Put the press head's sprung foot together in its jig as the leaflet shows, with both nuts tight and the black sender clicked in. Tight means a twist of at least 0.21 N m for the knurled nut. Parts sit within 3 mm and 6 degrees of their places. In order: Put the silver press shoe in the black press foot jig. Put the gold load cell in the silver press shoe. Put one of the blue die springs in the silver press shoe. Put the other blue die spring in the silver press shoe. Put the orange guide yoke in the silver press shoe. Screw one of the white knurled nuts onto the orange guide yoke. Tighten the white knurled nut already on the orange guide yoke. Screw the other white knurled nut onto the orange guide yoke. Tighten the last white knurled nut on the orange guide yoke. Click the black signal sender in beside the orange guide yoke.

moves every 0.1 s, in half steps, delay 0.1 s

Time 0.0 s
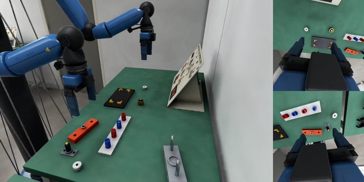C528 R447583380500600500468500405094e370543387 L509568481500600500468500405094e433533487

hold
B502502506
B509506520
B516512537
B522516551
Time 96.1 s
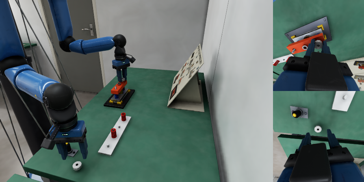C528 R441616355500600500600500502058e379551405 L472606490500600500574500567027e393552506

L499500497500598500500
L499500497500598500500
L499500497500598500500
L499500497500600500500
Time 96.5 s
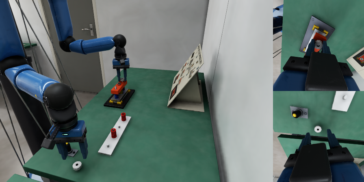C528 R441616355500600500600500502058e379551405 L472606490500600500600500490027e393552506

L499500497500600500500
L499500497500600500500
L499498497500598500500
L498498499500598500500
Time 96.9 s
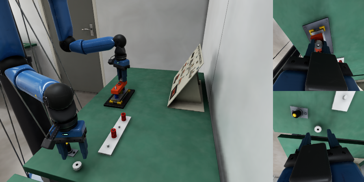C528 R441616355500600500600500502058e379551405 L472606490500600500565500424027e394552506

L498498499500598500500
L498498499500598500500
L498498499500600500500
L498498499500600500500
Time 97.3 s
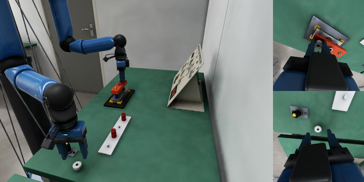C528 R441616355500600500600500502058e379551405 L472606490500600500495500400027e394552506

L498498499500598500500
L498498499500598500500
L500498500500600500500
L499500502500600500500
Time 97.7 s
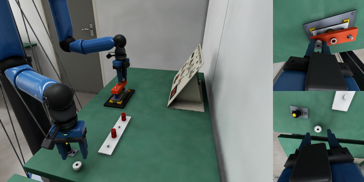C528 R441616355500600500600500502058e379551405 L472606490500600500427500432027e394552506

L499500502500598500500
L499500502500598500500
L501500503500598500500
L501498503501598498500
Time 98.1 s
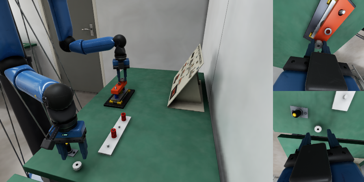C528 R441616355500600500600500502058e379551405 L472606490500600500400500501027e394552506

L501498503501600498500
L501498503500600500500
L502498501501598498500
L502498501501598498500
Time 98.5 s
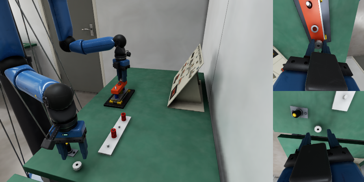C528 R441616355500600500600500502058e379551405 L472606490500600500422500563027e394552506

L501498503501600498500
L501498503501584498500
L502498501500558500500
L502498501501534498500
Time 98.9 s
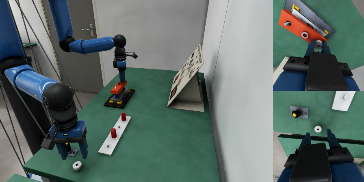C528 R441616355500600500600500502058e379551405 L472606490500600500488500599027e393552506

hold
hold
hold
L502498501500500500515
L502498501500500500512
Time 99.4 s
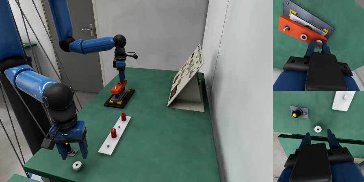C528 R441616355500600500600500502058e379551405 L472606490500600500498500600027e393552506

hold
hold
hold
hold
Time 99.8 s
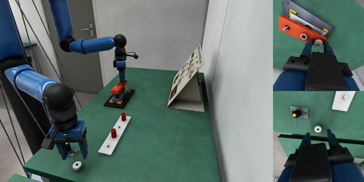C528 R441616355500600500600500502058e379551405 L472606490500600500498500600042e394552506

L498500499500488500500
L497500501500464500500
L497498501500440500500
L500498500500418500500
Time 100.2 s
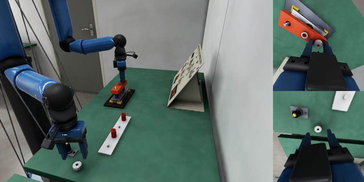C528 R441616355500600500600500502058e379551405 L472606490500600500479500598039e394552506

L500498500500404500500
L500500500500402500500
L498500499500402500500
L498500499500400500500
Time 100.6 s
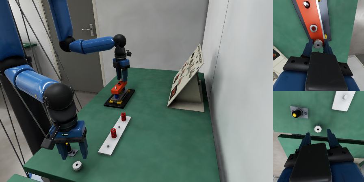C528 R441616355500600500600500502058e379551405 L472606490500600500420500559039e393552506

L500500500500400500500
L500500500500400500500
L501500498500400500500
L501500498500402500500
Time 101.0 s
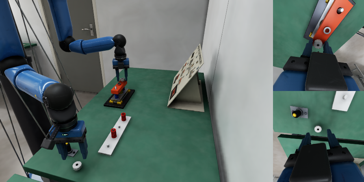C528 R441616355500600500600500502058e379551405 L471606490500600500401500486039e393552506

L500500500500402500500
L500500500500400500500
L500500500500400500500
L500498500500402500500
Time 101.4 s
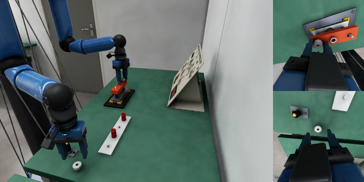C528 R441616355500600500600500502058e379551405 L472606490500600500438500421039e393552506

L500498500500402500500
L500500500500400500500
L500502500500400500500
L500500500498400499500
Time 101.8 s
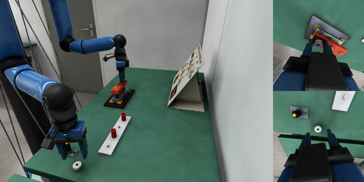C528 R441616355500600500600500502058e379551405 L472606490500600500510500401039e394552506

L500500500498402499500
L499500502500402500500
L500498500500400500500
L501498498500400500500
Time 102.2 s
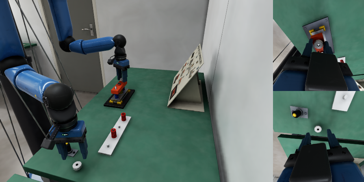C528 R441616355500600500600500502058e379551405 L472606490500600500576500435039e393552506

L500500500500400500500
L500500500500402500500
L500500500500402500500
L499500502500400500500
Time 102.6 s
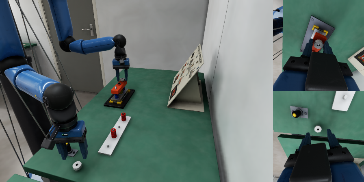C528 R441616355500600500600500502058e379551405 L472606490500600500600500506039e394552506

L501500503500400500500
L502500501500400500500
L501500498500418500500
L498502499500448500500
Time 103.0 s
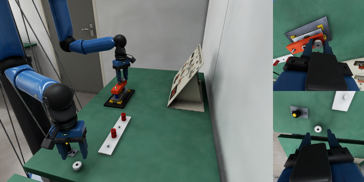C528 R441616355500600500600500502058e379551405 L472606490500600500568500573039e394552506

L498502499501472498500
hold
hold
hold
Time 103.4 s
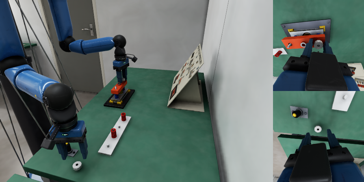C528 R441616355500600500600500502058e379551405 L472607490501600500554499584039e393552506

L500500500500500500461
hold
hold
hold
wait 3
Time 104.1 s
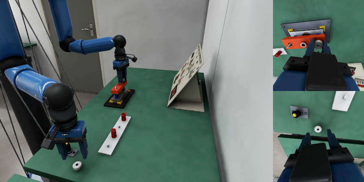C528 R441616355500600500600500502058e379551405 L472607490501600500554499584029e393552506

hold
L500500500500514500500
L502498501500536500500
L502498501499560502500
L500498500500582500500
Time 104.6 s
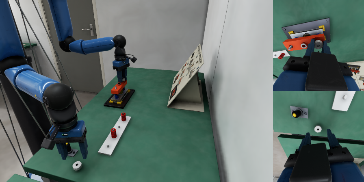C528 R441616355500600500600500502058e379551405 L472607490501600500561499579028e393552506

L500496500500594500500
L500496500500598500500
L500496500500598500500
L499496502500598500500
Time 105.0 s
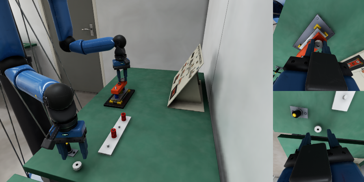C528 R441616355500600500600500502058e379551405 L472607490500600500598500518028e393552506

L499496502500598500500
L500496500500598500500
L500496500500600500500
L500496500502600501500
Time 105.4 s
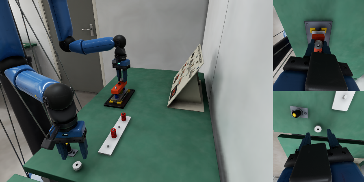C528 R441616355500600500600500502058e379551405 L472607490500600500584500446028e393552506

L500496500502598501500
L500496500500598500500
L498496499500600500500
L498496499500600500500
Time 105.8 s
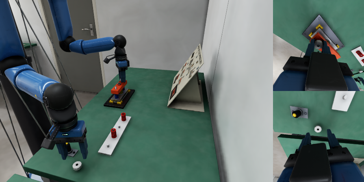C528 R441616355500600500600500502058e379551405 L472607490500600500532500405028e393552506

L498496499500598500500
L498496499500598500500
L498496499500598500500
L498496499501600498500
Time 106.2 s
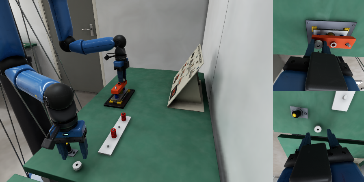C528 R441616355500600500600500502058e379551405 L472607490500600500458500409028e393552506

L498496499501600498500
L498496499500598500500
L498498499502598501500
L499498497501598498500
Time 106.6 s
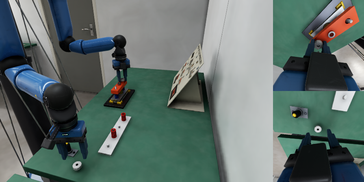C528 R441616355500600500600500502058e379551405 L472607490500600500404500473028e393552506

L498496499501600498500
L498496499500600500500
L498496499500598500500
L498496499500598500500
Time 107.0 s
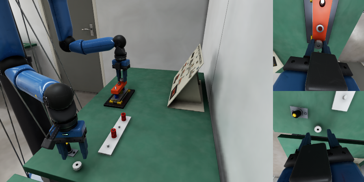C528 R441616355500600500600500502058e379551405 L472607490500600500412500547028e393552506

L499496497500600500500
L499496497500600500500
L500496500500584500500
L500496500500558500500
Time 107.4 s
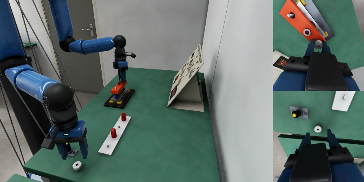C528 R441616355500600500600500502058e379551405 L472607490500600500469500595028e393552506

L500496500500532500500
L500496500500514500500
hold
hold
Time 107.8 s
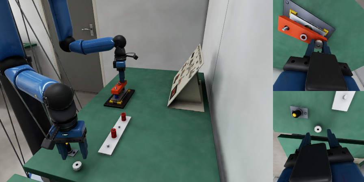C528 R441616355500600500600500502058e379551405 L472607490500600500498500600028e393552506

hold
hold
L498494499
L498492499
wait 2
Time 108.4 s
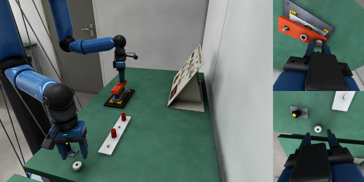C528 R441616355500600500600500502058e379551405 L472607490500600501498499600028e393552506

L500494500498500499514
L500494500498500499511
hold
hold
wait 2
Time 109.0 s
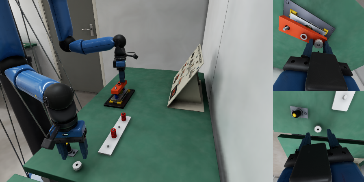C528 R441616355500600500600500502058e379551405 L472606490500600500498500600038e393552506

L497500501500496500500
L497500501500476500500
L500500500500452500500
L501500498500428500500
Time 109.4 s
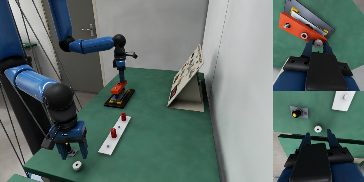C528 R441616355500600500600500502058e379551405 L472606490501600500490500599039e393552506

L501500498500410500500
L500500500500402500500
L500498500500400500500
L500498500500402500500
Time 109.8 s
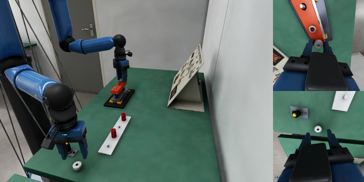C528 R441616355500600500600500502058e379551405 L472606490501600500432500573039e393552506

L500500500500402500500
L500500500498400499500
L500500500498400499500
L500500500500402500500
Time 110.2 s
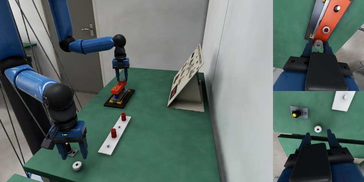C528 R441616355500600500600500502058e379551405 L472606490501600500400501505039e393552506

L500500500500402500500
L500500500500400500500
L500500500499400502500
L500500500500400500500
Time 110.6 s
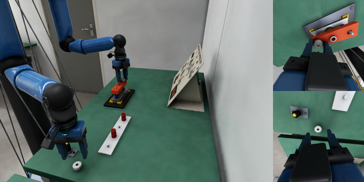C528 R441616355500600500600500502058e379551405 L472606490500600500431501428039e393552506

L499500502500400500500
L497498501498402499500
L498498499498402499500
L500500500500400500500
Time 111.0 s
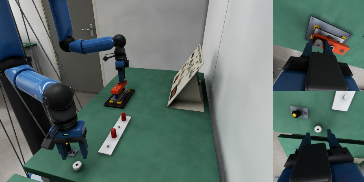C528 R441616355500600500600500502058e379551405 L471606490500600500500500400039e393552506

L500500500500400500500
L500498500500400500500
L500498500500400500500
L500500500500402500500
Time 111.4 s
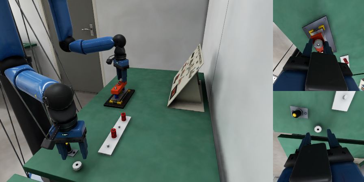C528 R441616355500600500600500502058e379551405 L472606490500600500570500428039e393552506

L500500500498402499500
L500500500498400499500
L500500500500400500500
L500500500500402500500
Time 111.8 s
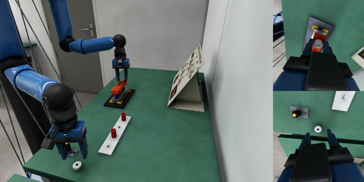C528 R441616355500600500600500502058e379551405 L472606490500600500600500497039e393552506

L500500500500402500500
L500500500500400500500
L500498500500406500500
L500500500500432500500
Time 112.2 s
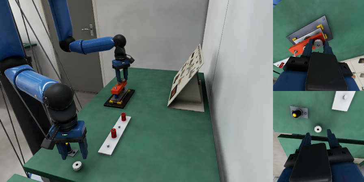C528 R441616355500600500600500502058e379551405 L472606490500600500574500567039e393552506

L500502500500460500500
L500500500500482500500
hold
hold
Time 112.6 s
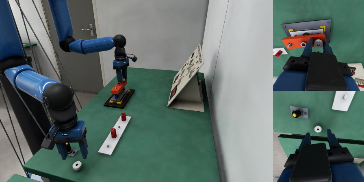C528 R441616355500600500600500502058e379551405 L472606490500600500554500584039e394552506

hold
hold
hold
L500504500
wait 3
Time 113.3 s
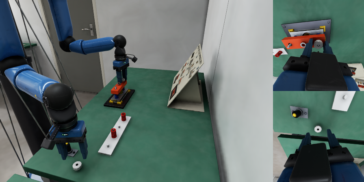C528 R441616355500600500600500502058e379551405 L472607490500600500554500584039e394552506

L500500500500500500461
hold
hold
hold
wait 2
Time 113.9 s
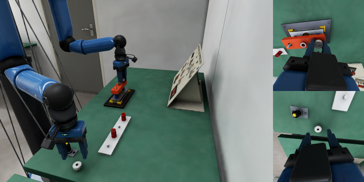C528 R441616355500600500600500502058e379551405 L472607490500600500554500584029e394552506

L498498499500512500500
L497500501500534500500
L499500502500560500500
L500500500500582500500
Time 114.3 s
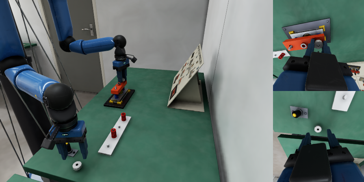C528 R441616355500600500600500502058e379551405 L472607490500600500564500577029e393552506

L500500500500594500500
L500500500500600500500
L500500500500600500500
L500500500500598500500
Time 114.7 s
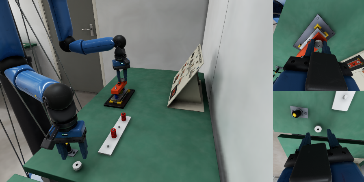C528 R441616355500600500600500502058e379551405 L472607490500600500598500518029e393552506

L500500500500598500500
L500500500500598500500
L500500500500598500500
L500498500500600500500
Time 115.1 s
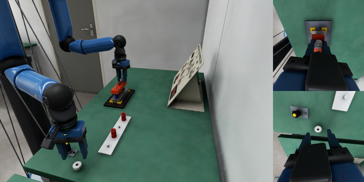C528 R441616355500600500600500502058e379551405 L471607490500600500584500445029e393552506

L500498500500600500500
L500498500500598500500
L500498500500598500500
L500498500500600500500
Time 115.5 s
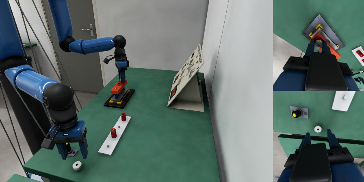C528 R441616355500600500600500502058e379551405 L471607490500600500523500403029e393552506

L500498500500600500500
L500500500500600500500
L499500497500600500500
L499500497500600500500
